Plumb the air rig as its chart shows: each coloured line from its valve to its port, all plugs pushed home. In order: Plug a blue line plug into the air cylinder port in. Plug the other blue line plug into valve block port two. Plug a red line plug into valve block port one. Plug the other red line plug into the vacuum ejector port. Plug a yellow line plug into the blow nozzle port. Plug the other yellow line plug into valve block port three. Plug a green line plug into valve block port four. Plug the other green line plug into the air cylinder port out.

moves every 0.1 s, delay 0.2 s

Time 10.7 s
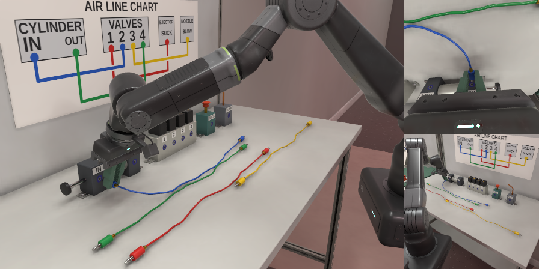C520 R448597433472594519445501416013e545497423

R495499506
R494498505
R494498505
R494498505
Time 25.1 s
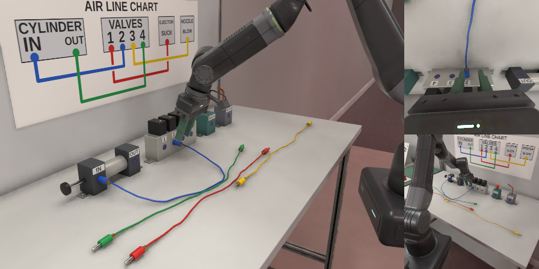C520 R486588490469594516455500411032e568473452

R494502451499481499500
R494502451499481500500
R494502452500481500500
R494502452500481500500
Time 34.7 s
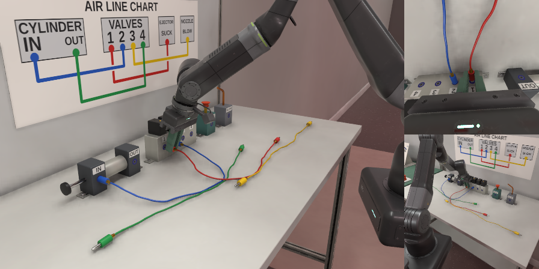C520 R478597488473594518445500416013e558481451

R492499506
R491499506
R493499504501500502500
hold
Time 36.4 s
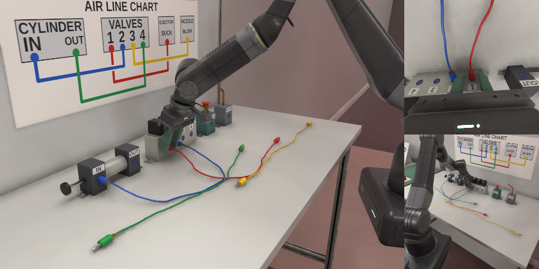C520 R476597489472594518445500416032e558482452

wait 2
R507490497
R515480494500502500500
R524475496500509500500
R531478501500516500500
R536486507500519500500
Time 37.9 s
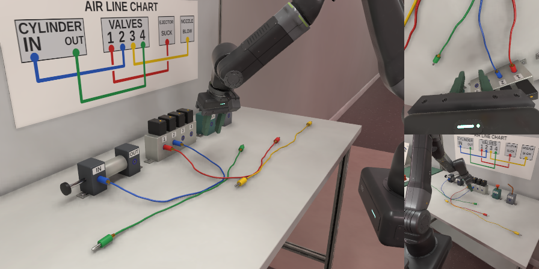C520 R509588498485594530410499457032e576467452

R537502518501520500500
R538502518501519500500
R538502518500519500500
R537502518500519500500
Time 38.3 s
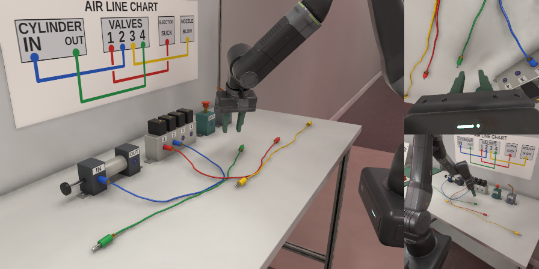C520 R525589506495594534401500485032e580465456

R537502518500519500500
R537503518500519499500
R537504517500519499500
R537506517500519500500
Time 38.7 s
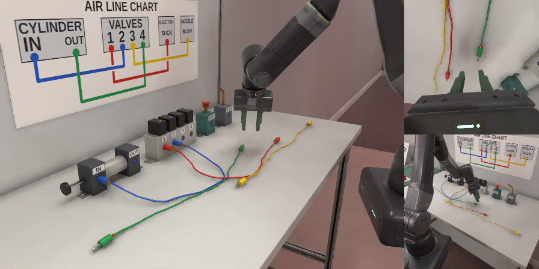C520 R541590514504594534401499514032e584464460

R536508516501518500500
R530510513501514500500
R523510509500510500500
R514505505
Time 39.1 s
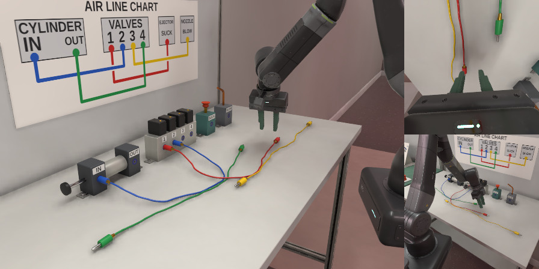C520 R556593522514594531409500541032e587464466

R505501501
hold
hold
hold
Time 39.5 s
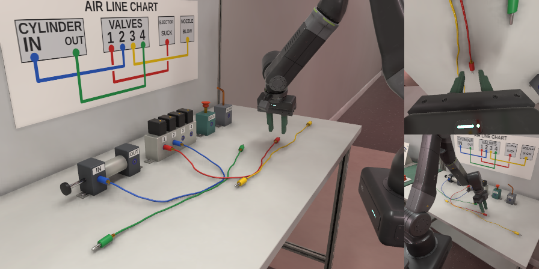C520 R563596525516594529413500549032e587465469

hold
R501507501
R501514502
R501517502
R501515501500499500500
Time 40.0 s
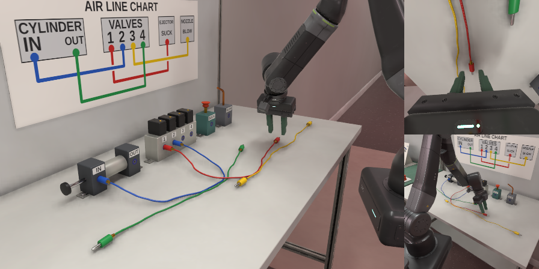C520 R562598525516594530413500549032e586466469

R501512500
R501508499
R501504499
hold
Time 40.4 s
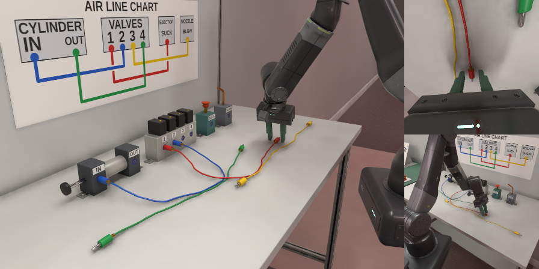C520 R563604526516594530412500548032e582469473

hold
R500499499501500500468
hold
R501499499500500500500
R501499500
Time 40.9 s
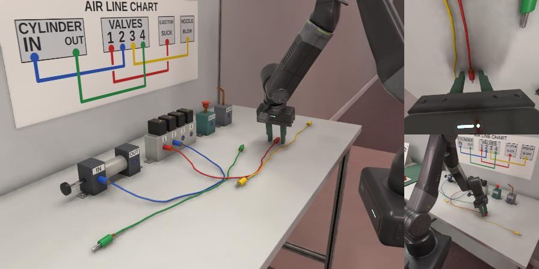C520 R563605525516594530412500548032e581470474

hold
hold
hold
hold
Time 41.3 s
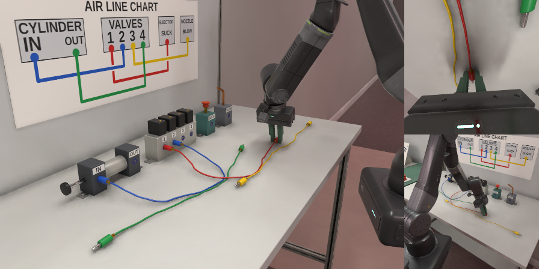C520 R563605526516594530412500548014e581470474

R498491500500497500500
R495483501500493500500
R494479501500488500500
R492480502500484500500
R489482503500482500500
R486484504500481500500
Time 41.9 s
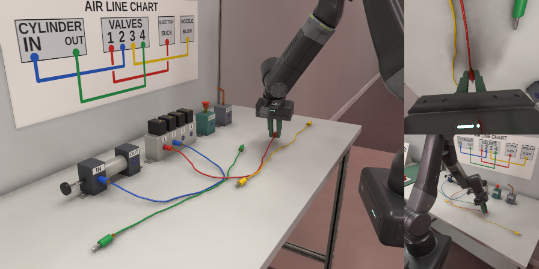C520 R561599526513594531408500539014e585467471

R484487505500481500500
R482490506500482500500
R481493506501482500500
R480496506501482501500
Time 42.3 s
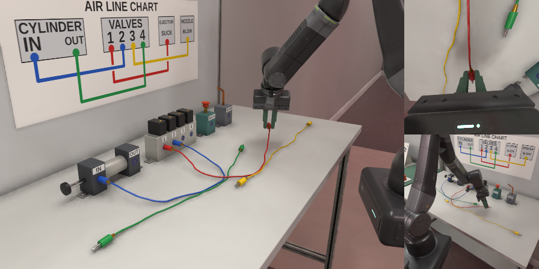C520 R555593528504594534401500512014e589464468

R480498506500481501500
R480499506500481500500
R480499506500482500500
R479500506500482500500
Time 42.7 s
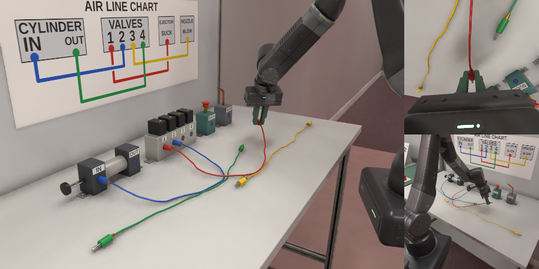C520 R546591531494594534401500484014e588465469

R480500506500482500500
R480500506500481500500
R480500506500481501500
R480501506500482501500
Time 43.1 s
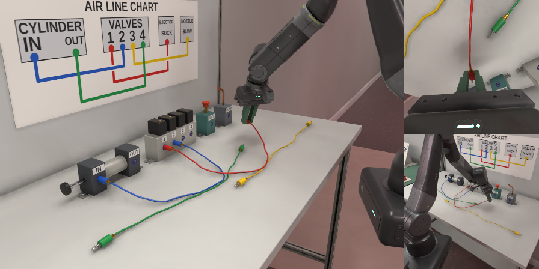C520 R537591534486594531409500458014e585467471

R480502506500482500500
R480504506500481500500
R481506506500481500500
R483507506500482500500
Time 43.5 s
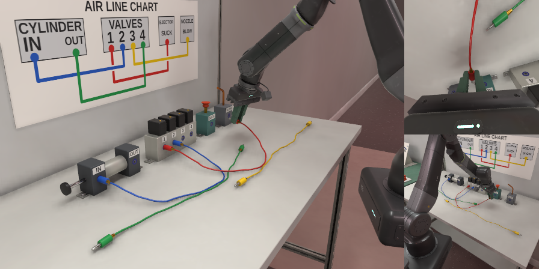C520 R528592537478594526424500435014e582469474

R485509505500487500500
R487509504500492500500
R492505502501496500500
hold
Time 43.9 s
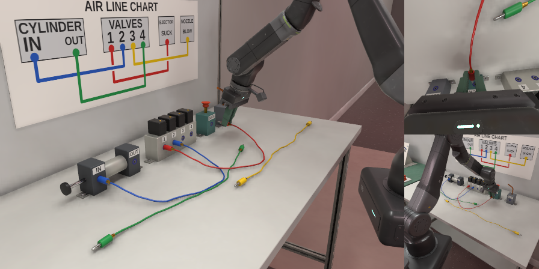C520 R520596540472594519442500418014e578474479

hold
R501499499
hold
R498499501
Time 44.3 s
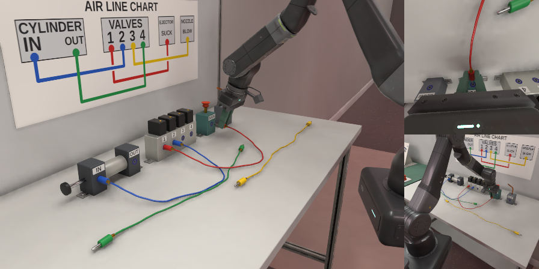C520 R518597541472594519445500416014e576476480

R496499502
R495499502
R495499502
R494498503
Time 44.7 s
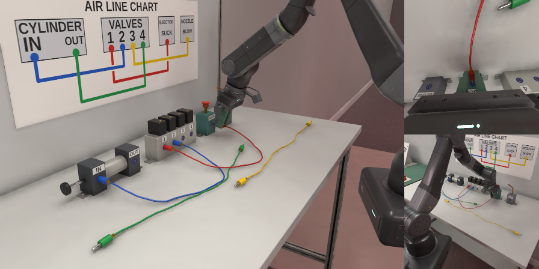C520 R517597541472594519445500416014e576476480

R494499504
R493498504
R493498504
R492498505
